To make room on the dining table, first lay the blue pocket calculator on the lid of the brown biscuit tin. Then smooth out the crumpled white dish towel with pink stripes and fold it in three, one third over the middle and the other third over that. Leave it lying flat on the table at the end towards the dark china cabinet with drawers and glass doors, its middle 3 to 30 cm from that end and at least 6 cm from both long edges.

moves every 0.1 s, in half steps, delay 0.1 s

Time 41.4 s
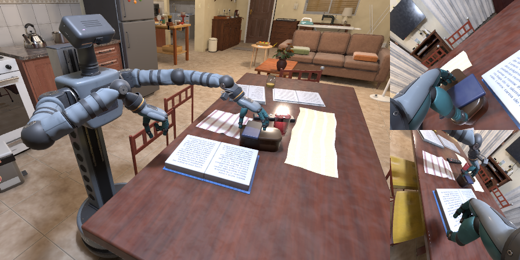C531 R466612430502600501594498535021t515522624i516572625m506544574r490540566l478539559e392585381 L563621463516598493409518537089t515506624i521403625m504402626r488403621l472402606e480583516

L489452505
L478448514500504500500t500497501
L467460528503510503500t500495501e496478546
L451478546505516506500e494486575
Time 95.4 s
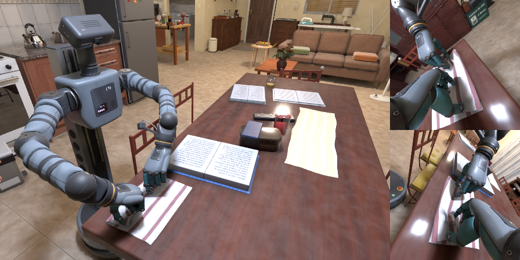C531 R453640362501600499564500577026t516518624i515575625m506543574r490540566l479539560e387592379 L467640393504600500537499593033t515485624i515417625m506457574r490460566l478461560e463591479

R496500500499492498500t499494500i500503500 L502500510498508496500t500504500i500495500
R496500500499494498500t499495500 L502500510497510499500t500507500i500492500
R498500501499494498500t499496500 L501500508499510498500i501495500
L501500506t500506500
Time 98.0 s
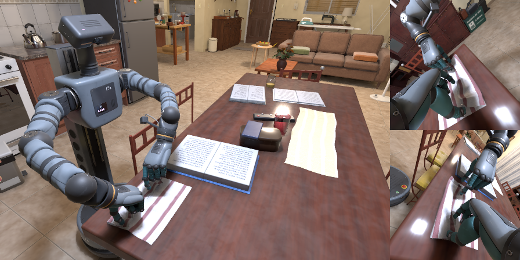C531 R453640361502600498558501581020t515521624i515570625m506543572r490541564l479539558e389592380 L468635393503600495541504591044t515494625i515412625m506457574r490460566l479461560e465590481

Rm500500501 L491498491492488510500
L495510498494492507500
L497522503
L498528505
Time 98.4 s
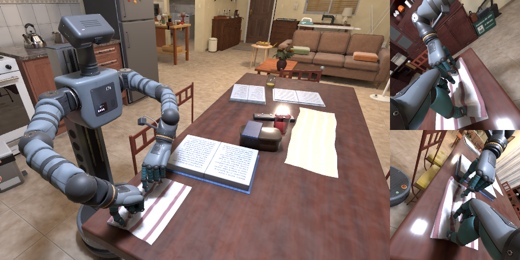C531 R453640361502600498558501581020t515521624i515570625m506543573r490541565l479539559e389592380 L466635390496599489533511594044t515494625i515413626m506457574r490460566l479461560e466593482

L498524505
hold
L500506504
L503506507
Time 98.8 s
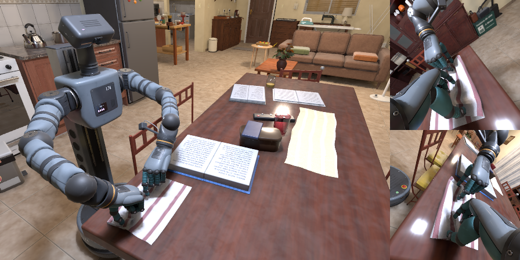C531 R453640361502600498558501581020t515521624i515570625m506543573r490541565l479539559e389592380 L466639391496599489533512594044t515494625i515413626m506457574r490460566l479461560e466595482

L506504513
L507504516
L510504517
L509504516t499503500
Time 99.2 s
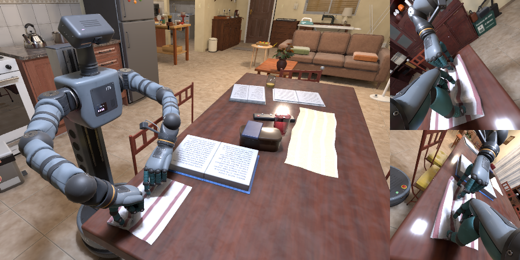C531 R453640361502600498558500581020t515521624i515570625m506543573r490541565l479539559e389592380 L467639392496599489533511594042t516491625i515413626m506457574r490460566l479461560e467595484

L507504516
Rt500499500 L507504516t499505499
Rt500499500 L507504516
Lt499506499
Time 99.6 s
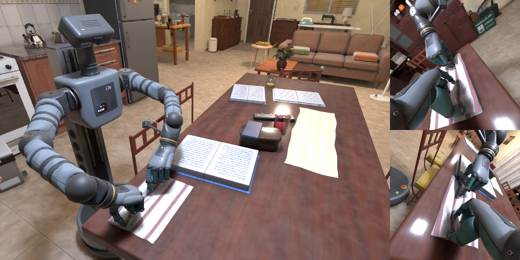C531 R453640361502600498558501581020t515522624i515570625m506543573r490541565l479539559e389592380 L469639394496599489533512594041t515491625i515413626m506457574r490460566l479461560e468596486

Lt499506500
Lt499506500
Lt499506500
Lt499506500
Lt499506500
hold
Lt500506500
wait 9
Lt501504499
hold
hold
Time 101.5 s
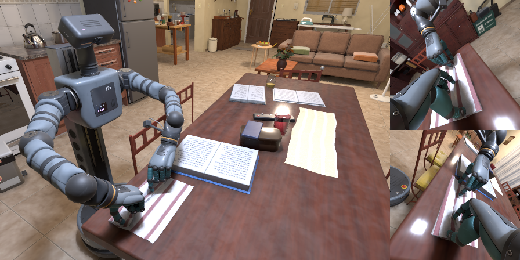C531 R453640361502600498558500581020t515522624i515570625m506543573r490541565l479539559e389592380 L469639395496599489533512594045t515494624i515413626m506457574r490460566l479461560e469596487

Lt502504500
hold
Lt502504500
Lt502503500
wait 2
Lt502502500
hold
R497500503
L500504504
hold
L498504505t501502501
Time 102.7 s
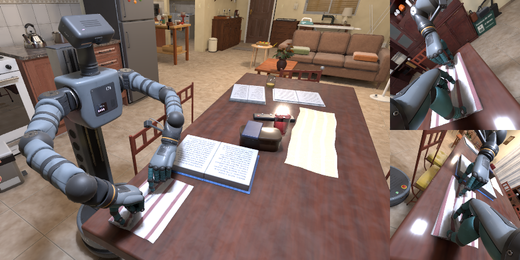C531 R453640361502600498558500581020t515522624i515570625m506543573r490541565l479539559e389592380 L470639395496599489533511594044t517494624i515413626m506457574r490460566l479461560e469596487

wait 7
Lt502502499
hold
hold
hold
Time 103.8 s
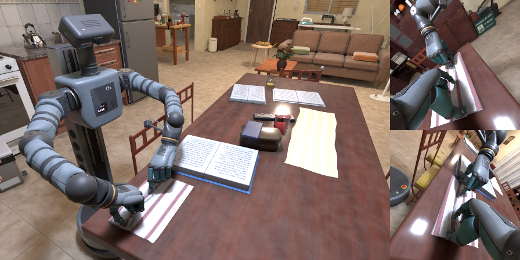C531 R453640361502600498558500581020t515522624i515570625m506543573r490541565l479539559e389592380 L470639395496599489533511594044t517493624i515413626m506457574r490460566l479461560e469596487

hold
hold
hold
hold
hold
Lt501502501
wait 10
Lt501503499
hold
hold
hold
hold
hold
hold
Lt502502501
hold
hold
Lt501502500
hold
hold
hold
hold
hold
hold
hold
R492500506 L492506506507500497500e494488487
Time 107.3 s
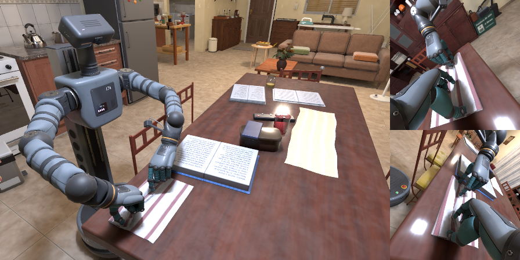C531 R453640361502600498558500581020t515522624i515570625m506543573r490541565l479539559e389592380 L470639395496599489533511594043t517493624i515413626m506457574r490460566l479461560e469596487

R483500510 L483508510513500494500
R472500515 L472508515512500497500
R464500518 L464506518
R463500521 L463504521
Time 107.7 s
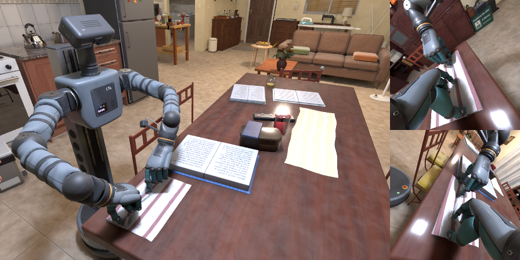C531 R450640362502600498558501581019t514522624i515570625m506543573r490541565l479539559e384592378 L466640397499600496533504594043t516493624i515413626m506457574r490460566l479461560e468593486

R463500521 L464504523t502502500
R463500519 L462504522
R463500519 L462504522
R463500519e463496497 L462504522500500500500
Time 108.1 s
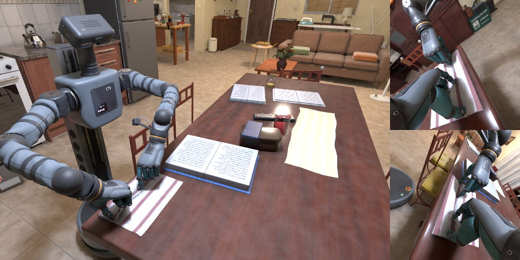C531 R442640366502600497558501581019t514522624i515570625m506543573r490541565l479539559e372593376 L459640400499600497533503594044t516494624i515413626m506457574r490460566l479461560e471592490

R467494515e467494500 L465498520
R484472507e488488499 L485476511
R508452499t501501500i500498500 L507454501
R533458490498500496500t500500501i499502501m500500501r500500501l500500501 L532458494498500496500t498500500e494478487
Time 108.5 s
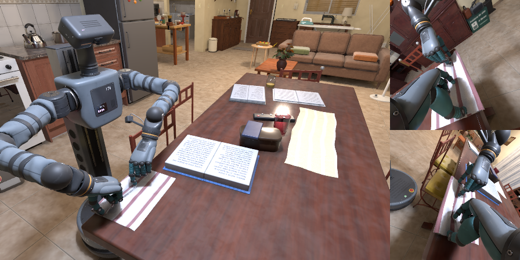C531 R436638369502600498559500581021t515521624i515570625m506543573r490541565l479539559e365591376 L453638403499600497533503594045t518495624i515413626m506457574r490460566l479461560e473590493

R548478480497500493500 L551476488499498492500t497499500e492490486
R556492474496500491500i500502500 L561492485499498492500e489500481
R558502474496500491500 L563504485499498492500
R558504474496500491500 L563506485498498490500
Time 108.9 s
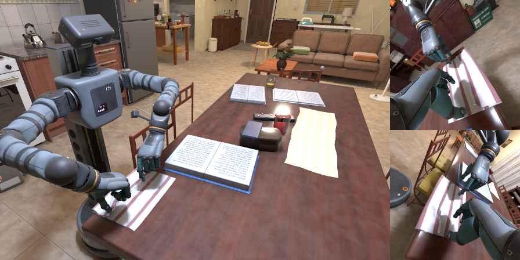C531 R445632364507600496559499581022t515521625i515572626m506543574r490541566l479539560e375589377 L463632400503600496532503595045t515494624i515413626m506457574r490460566l479461560e471587490

R553504476496500491500 L558504487498498490500
R532502488 L535502495
hold
L499498503
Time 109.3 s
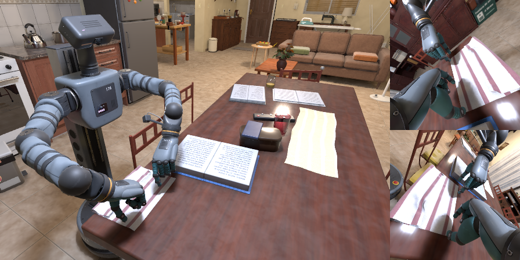C531 R456634358512599495558497581022t515521625i515572625m506543574r490541566l479539560e388590380 L475634397509599495531502595044t515494624i515413626m506457574r490460566l479461560e469589486

R497498503
hold
hold
hold
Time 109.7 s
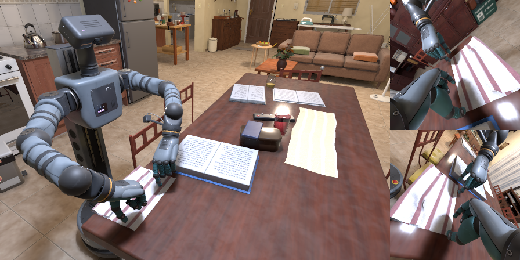C531 R457634358512599494558498581022t515521625i515572625m506543574r490541566l479539560e389589380 L475634397509599495531502595044t515494624i515413626m506457574r490460566l479461560e469589486

hold
hold
L499498503
hold
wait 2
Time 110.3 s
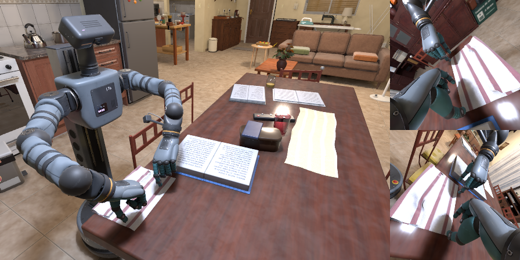C531 R457634358512599494558498581022t515521625i515572625m506543574r490541566l479539560e389589380 L475634397509599495531502595044t515494624i515413626m506457574r490460566l479461560e468589486

hold
hold
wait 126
R499500507 L499500503t500503500i500497500
R501504506 L500504504t500497500i500502500
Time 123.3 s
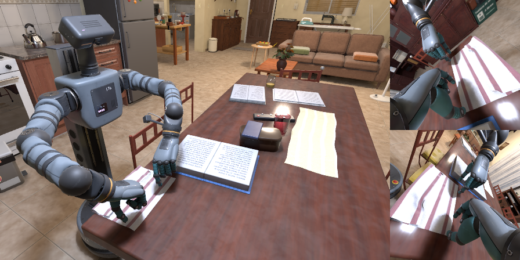C531 R457634358512599494558498581022t515521625i515572625m506543574r490541566l479539560e389589380 L475634397509599495531502595044t515494624i515413626m506457574r490460566l479461560e468589486

R501506506 L499506507t500491500i500508500
R501504506 L501506506t500488500i500511500
R501504506500502500500 L501504506499498498500t500489500i500511500
R501504506 L498504505t500501500i500501500
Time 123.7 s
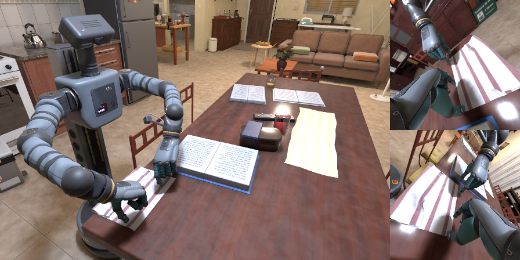C531 R457635359512599494558498581022t515521625i515572625m506543574r490541566l479539560e389590380 L476635397509599495531502595035t515487624i515419626m506457574r490460566l479461560e469589486

R501504506 L500504504t500495499i500506499m500500499r500500499l500500499
R501504506 L501504506t500499500i500504500m500499500r499500500l500500499
R501504506 L501504506t500496500i500505500l500499500
R499504507499502498500 L501504506498498501500t500497500m500500501r500500501l500500501
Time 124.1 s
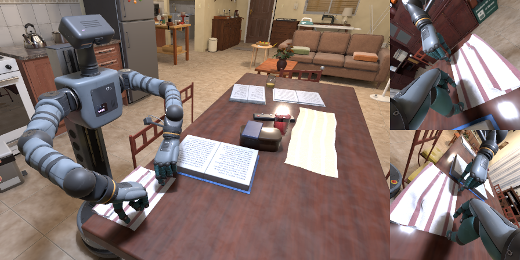C531 R458636359512599494559498581022t515521625i515572625m506543574r490541566l479539560e389591380 L476636397510599495530502595026t515482624i515426625m506457574r490460566l479461559e469590487

R499504507 L498504505t500495499i500505499m500500499r501500500l501500500
R500504504 L498504505t500499500i500501500m500500501l500501500
Lt500499500i500503500m499500500
Lt500500501i500498501m500500501r499500500
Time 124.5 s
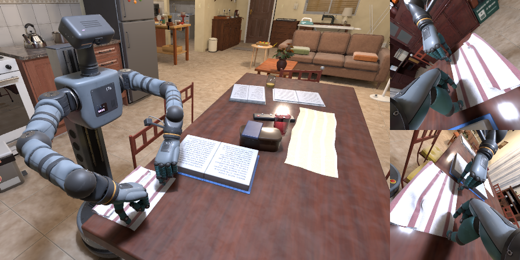C531 R458637359513599494560497580022t515521625i515572625m506543574r490541566l479539560e388591380 L476637398510599494530502595020t515478624i515429625m506456574r491460566l479461559e470591488

R498498505 Li500499500
Ll500499500
R498500505 L498500505
R497506503 L500508504
R499514503 L500514504
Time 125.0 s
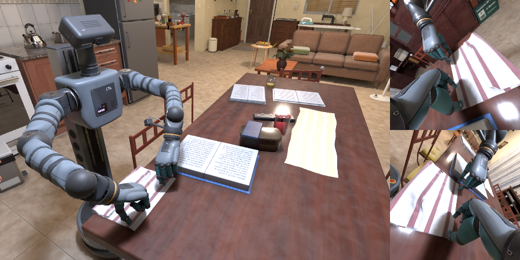C531 R458637360513599494560497580022t515521625i515572625m506543574r490541566l479539560e388592380 L476637398510599494530502595021t515478625i515428625m506456574r490460566l478461560e470591488

R502516504 L500518504
R500516504 L500516504
R499508503 L500508504
Rt500505499i499499500 Lt500497500i500503500
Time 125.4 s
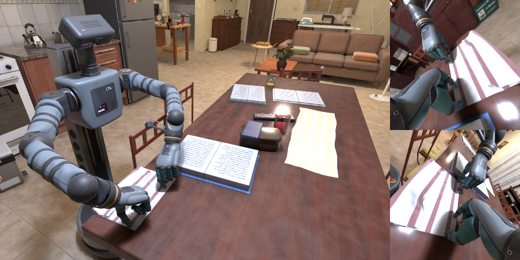C531 R459640360513599494560497580022t515521625i515572625m506543574r490541566l479539560e389593380 L477640398510599494530503595021t515478625i515428625m506456574r490460566l478461560e470593488

R500508504t501507499i500496500 L500506500t500495500i499505500
R501506508 L499506498
R501506508t501505500i500496500 L498506496t500494500i500505500
R501506508t501504500i500496500 L496506495500500500500t500494500i500506500
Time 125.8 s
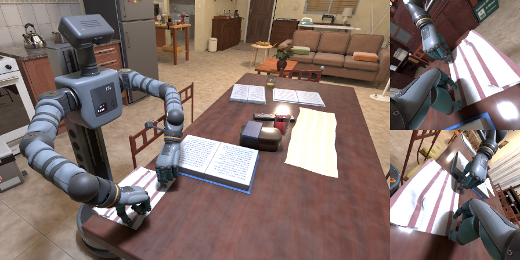C531 R459640360513599493560498580017t514524624i515569625m506543574r490541566l479539560e389593380 L477640398510599495529502596018t515477625i515432625m506456574r490460566l478461560e469593487

R502506510t501504500i500496500 L496506495t500493500
R501506508t501505500i500496500 L497506497t501492499i501506500
R501506508t501506500i500496500 L497506497t501491499i501506500
R504506509t501506500i500496500 L496506495t501492499i501506500
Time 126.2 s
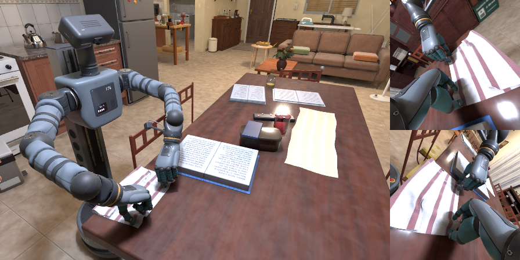C531 R460640361513599493560498580014t514525625i515565625m506543574r490541566l479539560e389593380 L477640397510599495529502596013t514475625i515438626m506456574r490460566l478461560e468592486

R502506510t501507499i500496500 L496506495t501493500i500506500
R502506510t501507499i500496500 L496504495t501494500i500506500
R501504508t502507499i501496500 L497504497t501493500i501506500
R501502508t502505500i501495500 L497504497t501491499i501506499
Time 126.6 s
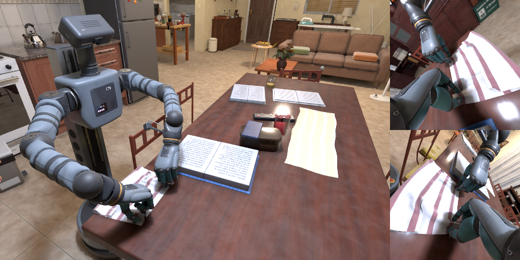C531 R461640362513599493560498580007t513530624i516560625m506543574r490541566l479539560e389593380 L476640395510599495529502596004t514469625i516445626m506456574r490460566l478461560e467593484

R502500510t502504500 L495502498t501492499i501506498
R501500508t501504500i500495500 L494500496t501491499
R499498507t501505500i500495500 Lt501492499
R498496505i500495500 L496498502t502492498i501505498
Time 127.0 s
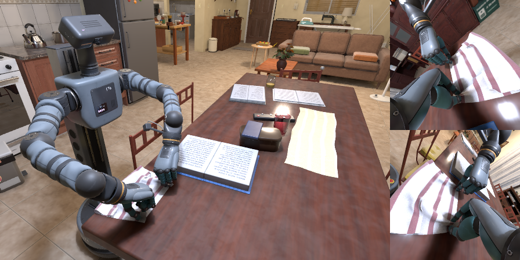C531 R461640363513599494560498580000t514534624i516555626m506543574r490541566l479539560e390593380 L476640394510599495529502596000t514466626i517451625m506456574r490460566l478461560e466592483

Rt501504500i501495499 Lt502486495i502510496m500500498r500500498l501500498
R497494503t500505500i501494499 L497494503t503481493i503515493m500500497r500500497
R495488504t500506500 L496488506t503479493i503515493m500500497l501500497
R494482505t500507499 L494482507m500500497r500500497
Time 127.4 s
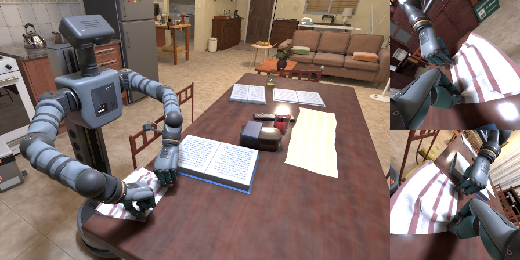C531 R461640363513599494560497580000t515537625i517552626m506543574r490541566l479539560e389593380 L476640394510599495530502596000t514466626i517452624m506456573r490460564l479461558e466592483

R494478507 L494480505t502484495i502512495m500500497r500500497l501500498
R494480507t501512495i502489496m500500498r500500498l500500498 L494482505t502488497i502509497m500500497l501500498
Rt502518494i503484494m500500497r500500497l501500497 L495488504m500500497r500500497l500500498
R497496503t502519493i503483493m500500497 Lm500500497l500500498
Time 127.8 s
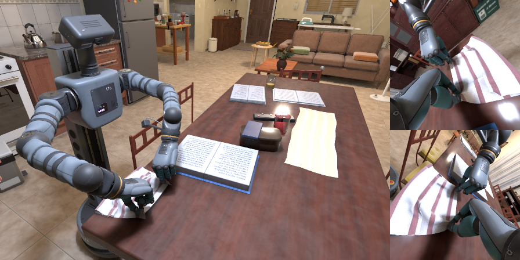C531 R461636363513599494560497580000t515537626i517552626m506543573r490541565l479539559e388592379 L475636394510599495530502596000t514465625i517451625m506456569r490460561l479461555e467590484

Rt501521493i501483493m500500497r500500497l501501497 Lm500500497r500499498l500499498
Rm500500497r500500497 Lm500499498
Rm500500497l500500498 Ll500499499
Rm500500497r499500497l500500498 Lr500498499
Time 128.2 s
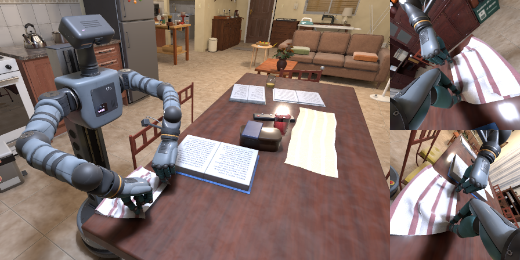C531 R460636363513599494560497580000t514537625i519550625m506543569r491541562l479540555e388591379 L475636394510599495529502596000t514465626i518451625m506456565r490459559l479460553e467590484

Rm500500497l500500498
Rm500500497r500501497l500501498
Rm500500497l500501498
Rm500501498r500501498
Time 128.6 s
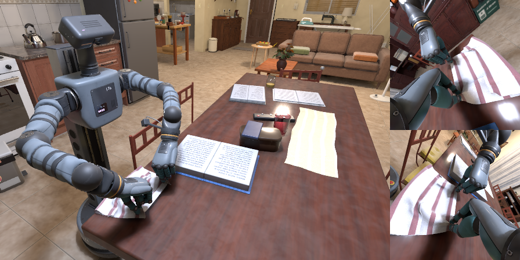C531 R460636363513599494560497580000t514538625i519550625m507543566r490541559l479540553e388591379 L475636394510599495529502596000t514465626i518451625m506455565r490458558l478459553e467590484

Rl500501499
Rm500501499r499501499l500501499
Rm500501499
Rr500501499
Rr500501499
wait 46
R486484508497500493500e472492491 L485484511495500489500e512480517
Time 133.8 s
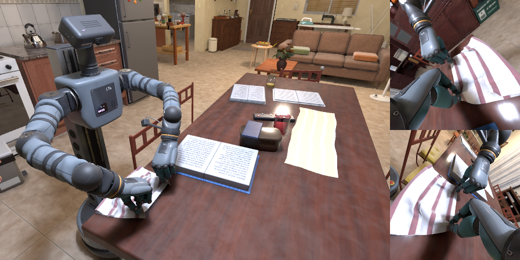C531 R460636363513599494560497580000t514538625i519550625m506545563r490543556l478542551e388591379 L475636394510599495529502596000t514465626i518451625m506455565r490457558l478459553e467590484

R473472512493500484500 L473470517491500480500
R460468518490500478500 L462468524490500478500
R456474520490500478500 L456474524490500478500t502487496i501510496
R456482520489500476500 L456484524489500476500t502485495i501512495m500500499r500500499l500499499
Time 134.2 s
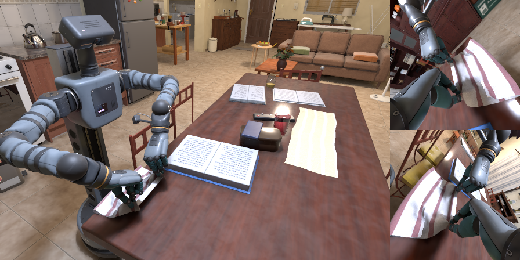C531 R455630366525596488559495580000t513538625i519550625m506545563r490543556l478542551e374590377 L469630397524597489530504595000t514465626i518451625m506455565r490457558l478459553e471584490

R457490522488500474500 L458494523488500474500t501484495i501513495m500500498
R455502522488500473500t503520493 L458506523488500473500t502482494i502515494r500499498
R455514522489500470500 L460514523487500471500t503481494i503516493l500500499
R459520521489500472500 L461520520488500473500t503480493i503516493e497500493
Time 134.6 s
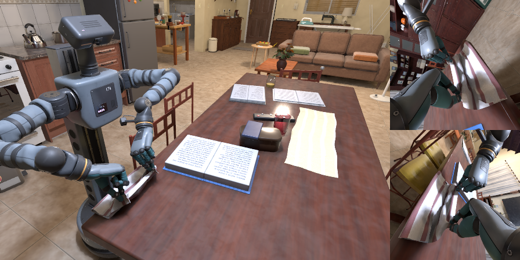C531 R446629370543588479558491581000t513538625i519550625m506545563r490543556l478542551e354591378 L461630402542588480531507595000t514465626i517451625m506455563r490457556l478458552e473577495

R461526520489500476500 L463524519488500474500
R461530520490498478500 L464530518489500476500
R464530518492500482500 L464530518491500480500
R476518511495500489500t503509497i499494497m500499503r500499502l500499501 L475516513494500487500t502491497i501505498m500500502r500501502l501500501
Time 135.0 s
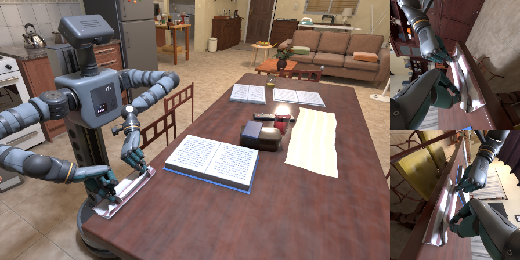C531 R438635373558576472556487582000t513538625i519550625m506545563r490543556l478542551e338590383 L453635405558577472533509594000t514464625i517451625m506455563r490457556l478458551e472580494

R488504503t503489500i497518502m500499506r500498506l500499503 L489504509t501509499i498483502m500501507r500501503l501501503
R494498501t502476500i496528501m500497509l501497506 L497500508t501522499i498473501m500501509r500502508l501503506
R492496501t503474499i497531500m500499508r500499508l501498507 L499498507t501525499i498469499m500500506r500502505l501502507
R492496501t500482499i498524498m500500506 L497496508t500517500i499480499m500500502r500501503l500501505
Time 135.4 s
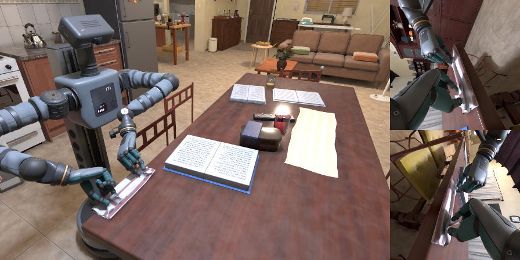C531 R435636374561574471555486582016t515524625i516568628m506542570r490541561l478539555e334589385 L451636407561574471533509594017t515477625i516432627m506457571r490459561l479461555e472582492

R493496503t500493499i499509498m500501502r500499503 L495496509m500500502r500500502
R492496501m500501501r500500501l500500501 L495496509t500501500i500498500m500500503l500500501
R492494501 L495494509r500500502
R492484501 L493484508r500500502
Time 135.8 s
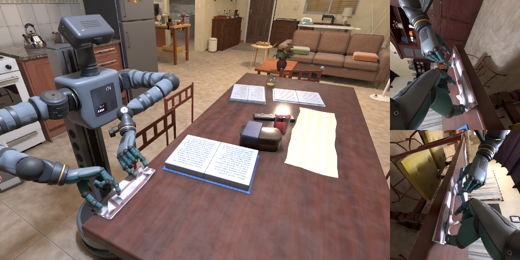C531 R434636374561574472555486582036t515512624i515582625m506543574r490540566l479539559e332589386 L450636408561574471533509594036t515488624i515418625m506456574r490459564l479461559e472582493

R492470506 L490472507
R492464506 L490466507r500501501
R492468506 L492468506
R494480505 L495480504
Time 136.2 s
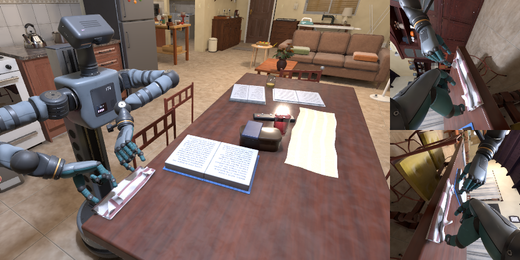C531 R432630374561574471555486582036t515512624i515581625m506544574r490540566l478539559e330588387 L448630409561574471533509594035t515488624i515419625m506456575r490460566l479461559e472579493

hold
hold
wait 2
R501498502
R503498501
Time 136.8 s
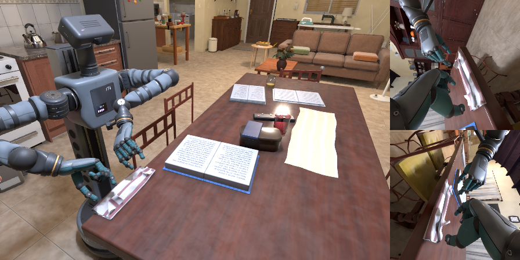C531 R431628374561574472555486582036t515512624i515581625m506544574r490540566l478539559e329587388 L448628409561574471533509594035t515488624i515419625m506456575r490460566l479461559e472577494

hold
hold
hold
R504498500507500515500t500506500i500494500
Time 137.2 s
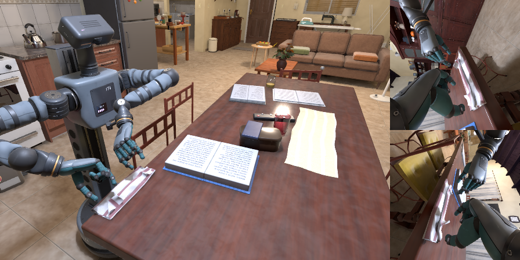C531 R432628374561574472555486582036t515512624i515581625m506544574r490540566l478539559e330587388 L448628409561574471533509594035t515488624i515419625m506456575r490460566l479461559e472577494

R511496500513498529500t500511500i500489500
R515494500518496534500t500505500i501496500
R513492501518496534500t500501500i500499500
R513494501518496534500t500503500i500497500
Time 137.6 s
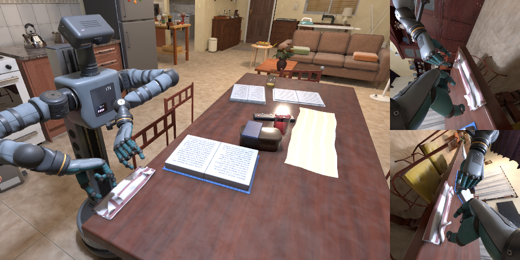C531 R434628374545588482556489582025t515519624i515574625m507544574r490540566l478539559e338589383 L448628409561574471533509594035t515488624i515419625m506456575r490460566l479461559e472577494

R513494501516496535500
R513494501515496533500t500504500e576502479
R513496501515496533500t500504499i500495499e577498485
R513496501518496534500t500509498i501490498m500500497r500500498l501501498e581498490
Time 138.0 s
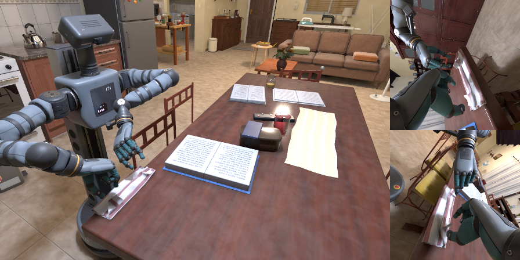C531 R436627374521598495556492583020t515522624i515571625m507544574r490540566l478539559e353592378 L448628409561574471533509594035t515488624i515419625m506456575r490460566l479461559e472577494

R515498500518496534500t500501500i500498500m499500500r500499500l501500500
R515498500515496533500t500498501i500503501m500500501r500500501l500500501
R513498501515496533500m500500502r500500501
R513498501515496533500
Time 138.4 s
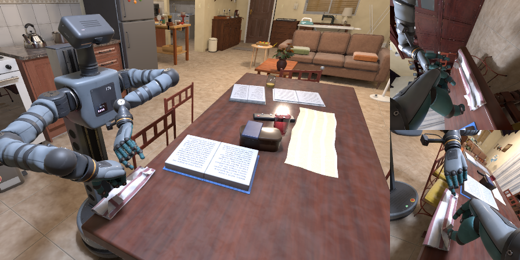C531 R438627374496600508555495584017t515524624i515569625m506543574r490540566l479539559e371591376 L448628409561574471533509594035t515488624i515419625m506456575r490460566l479461559e472577493

R513500501514496531500
R508500503509498520500
hold
hold
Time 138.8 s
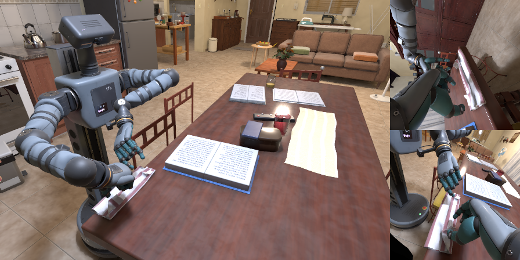C531 R440627374477596517553497584018t515523625i515570626m506544574r490540566l478539560e388590379 L448628409561574471533509594035t515488624i515419625m506456575r490460566l479461559e472577493

hold
R502518504
R504536505
R504538505
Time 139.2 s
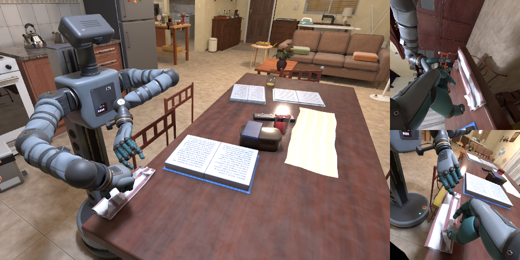C531 R440630374477596517554497584018t515523625i515570626m506544574r490540566l478539560e388590379 L448628409561574471533509594035t515488624i515419625m506456575r490460566l479461559e472577493

R502528504
R500516504
hold
hold
